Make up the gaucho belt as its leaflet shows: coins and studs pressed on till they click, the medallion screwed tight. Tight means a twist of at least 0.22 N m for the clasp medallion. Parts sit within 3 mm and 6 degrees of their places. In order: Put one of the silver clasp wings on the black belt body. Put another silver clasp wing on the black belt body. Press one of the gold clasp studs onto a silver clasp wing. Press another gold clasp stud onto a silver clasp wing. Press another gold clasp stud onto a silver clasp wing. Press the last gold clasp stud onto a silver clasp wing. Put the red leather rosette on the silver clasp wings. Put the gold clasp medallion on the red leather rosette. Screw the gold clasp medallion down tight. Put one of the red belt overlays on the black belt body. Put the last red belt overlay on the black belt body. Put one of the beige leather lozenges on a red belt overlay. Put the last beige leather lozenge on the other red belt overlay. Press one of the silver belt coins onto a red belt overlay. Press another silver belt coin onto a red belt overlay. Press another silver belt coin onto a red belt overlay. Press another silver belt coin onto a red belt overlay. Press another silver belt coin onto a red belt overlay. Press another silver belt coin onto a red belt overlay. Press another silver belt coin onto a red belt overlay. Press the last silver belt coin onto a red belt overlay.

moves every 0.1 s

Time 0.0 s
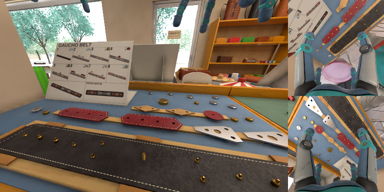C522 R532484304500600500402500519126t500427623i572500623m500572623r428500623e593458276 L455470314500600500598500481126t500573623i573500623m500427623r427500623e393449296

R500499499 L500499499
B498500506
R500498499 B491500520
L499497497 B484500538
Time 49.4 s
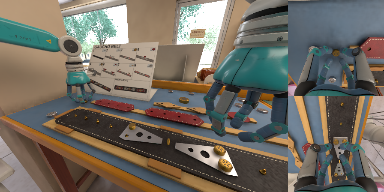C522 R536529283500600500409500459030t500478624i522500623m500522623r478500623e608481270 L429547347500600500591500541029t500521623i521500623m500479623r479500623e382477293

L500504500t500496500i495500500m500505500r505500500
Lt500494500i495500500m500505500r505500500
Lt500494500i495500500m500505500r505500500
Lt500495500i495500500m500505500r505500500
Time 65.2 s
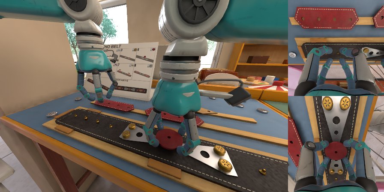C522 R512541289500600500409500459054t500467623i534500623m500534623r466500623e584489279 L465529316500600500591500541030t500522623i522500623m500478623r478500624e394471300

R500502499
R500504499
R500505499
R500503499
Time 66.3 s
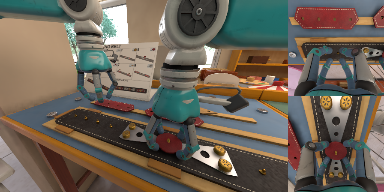C522 R512544288500600500409500459052t500468623i533500623m500534623r467500623e584490279 L465529316500600500591500541030t500522623i522500623m500478623r478500624e394471300

R500490500t500498500i502500500m500502500r498500500
R501483500t500496500i503500500m500503500r497500500
R501480502t500496500r497500500
R502481505t500497500m500501500r497500500
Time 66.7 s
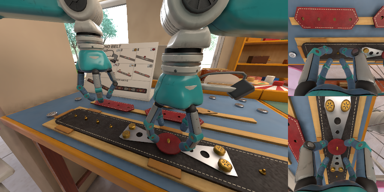C522 R513538289500600500409500459058t500465623i536500623m500537623r465500623e584487280 L465529316500600500591500541030t500522623i522500623m500478623r478500624e394471300

R507488516t500498500i502500500
R514494528
R520497539
R523497545
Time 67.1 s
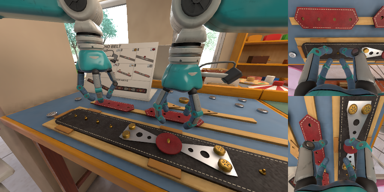C522 R519535303500600500409500459060t500463623i537500623m500537623r463500623e587484279 L465529316500600500591500541030t500522623i522500623m500478623r478500624e394471300

R525497548
R527497550
R527497549
R525496548
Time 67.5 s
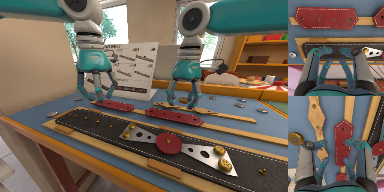C522 R531535324500600499409500459060t500463623i537500623m500537623r463500623e588483279 L465529316500600500591500541030t500522623i522500623m500478623r478500624e394471300

R525496548
R526496547
R525497542
R522498538
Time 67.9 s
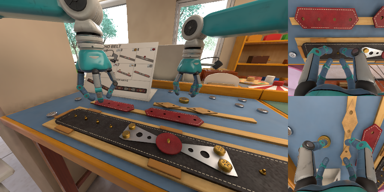C522 R541534344500600500409500459060t500463623i537500623m500537623r463500623e580480281 L465528316500600500591500541030t500522623i522500623m500478623r478500624e394471300

R515502526
R507505514
R503505507
R502503503
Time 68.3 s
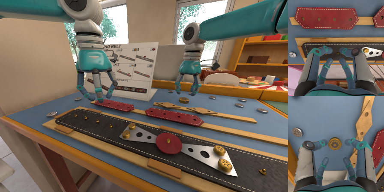C522 R544536350500600500409500459060t500463623i537500623m500537623r463500623e571480283 L465528316500600500591500541030t500522623i522500623m500478623r478500624e394471300

R501501500
R500500499
hold
hold
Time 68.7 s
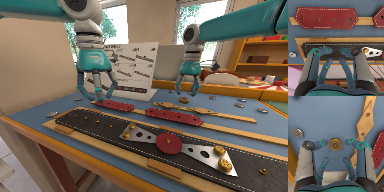C522 R545537351500600500409500459060t500463623i537500623m500537623r463500623e570480283 L465528316500600500591500541030t500522623i522500623m500478623r478500624e394471300

R499509500t500503500i497500500m500497500r503500500
R498520501t500504500i495500500m500495500r505500500
R498522501t500504500
R499516501t500504500i495500500m500495500r505500500
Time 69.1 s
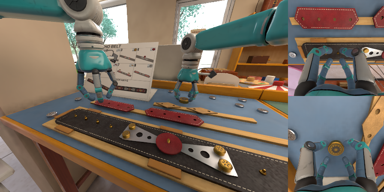C522 R544544351500600500409500459053t500467623i533500623m500533623r467500623e567484282 L465529316500600500591500541030t500522623i522500623m500478623r478500624e394471300

R500510500t500504500i495500500m500495500r505500500
R500506499t500504500m500495500r505500500
Rt500504500i496500500m500495500r505500500
Rt500504500i495500500m500495500r505500500
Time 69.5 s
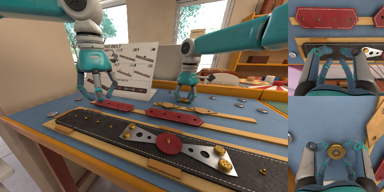C522 R544547351500600500409500459043t500471623i529500623m500528623r472500623e565485282 L465528316500600500591500541030t500522623i522500623m500478623r478500624e394471300

Rt500504500i498500500m500495500r505500500
Rt500499500i501500500m500495500r505500500
Rt500501499i497500499m500498499r502500499
Rt500504499i492500498m500494498r505500498
Rm500495498
Rt500505499i493500498
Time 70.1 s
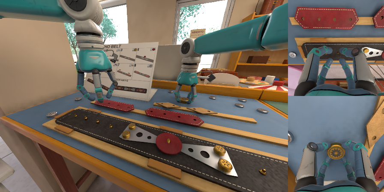C522 R544547351500600500409500459040t500472623i528500623m500526623r474500623e565485282 L465528316500600500591500541030t500522623i522500623m500478623r478500624e394471300

hold
hold
R500491499
R500483499
R500475499
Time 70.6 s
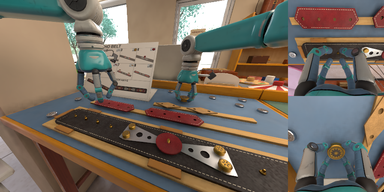C522 R544544351500600500409500459040t500473623i528500623m500526623r474500623e566484282 L465528316500600500591500541030t500522623i522500623m500478623r478500624e394471300

R499471497500498500500
R496472491500492500500e519486500
R491478482500484500500e526488500
R486488472500474500500
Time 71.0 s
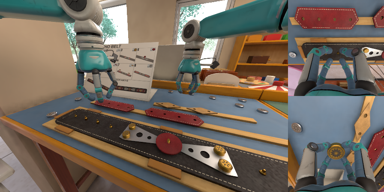C522 R543535349500600500412500452040t500473623i528500623m500526623r474500623e574479282 L465529316500600500591500541030t500522623i522500623m500478623r478500624e394471300

R481495463500465500500
R478499458499460500500
R475499455499456500500
R474498453500455500500
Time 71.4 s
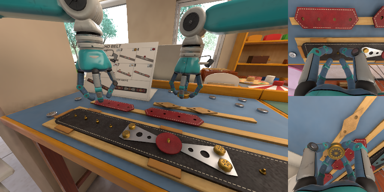C522 R535533333500600500449501414040t500473623i528500623m500526623r474500623e585480280 L465528316500600500591500541030t500522623i522500623m500478623r478500624e394471300

R475498451500454500500e511500497
R475498451499454500500e506499498
R474499451499454500500e500500500
R475500452499455500500e497501501
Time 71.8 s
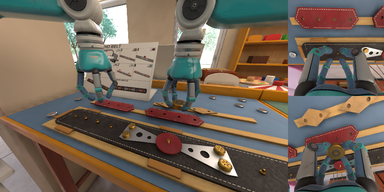C522 R523533310500600501523501403039t500473623i527500623m500526623r474500623e588480279 L465528316500600500591500541030t500522623i522500623m500478623r478500624e394471300

R476500454499456500500
R478499458500460501500
R480499465500467501500
R486504475500477500500
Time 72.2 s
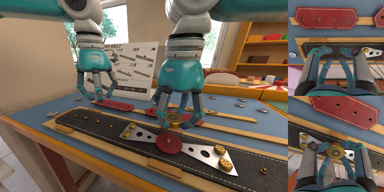C522 R514533293499600501573501432039t500473623i527500623m500526623r474500623e585480280 L465528316500600500591500541030t500522623i522500623m500478623r478500624e394471300

R492509485500487500500
R497509492499495500500
R500506497
R501503499500500500500
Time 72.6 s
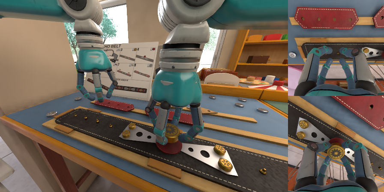C522 R512537289500600500581500442039t500473623i527500623m500526623r474500623e584483280 L465528316500600500591500541030t500522623i522500623m500478623r478500624e394471300

R501501500
R501500500
Ri495499498r505499498
hold
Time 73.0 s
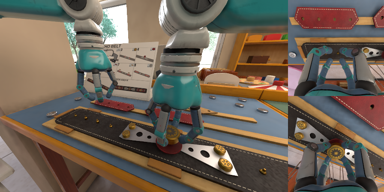C522 R512538289500600500581500442039t500473623i527500623m500526623r474500623e584483280 L465528316500600500591500541030t500522623i522500623m500478623r478500624e394471300

hold
R500499498
R500500497
R500501497
R500502499
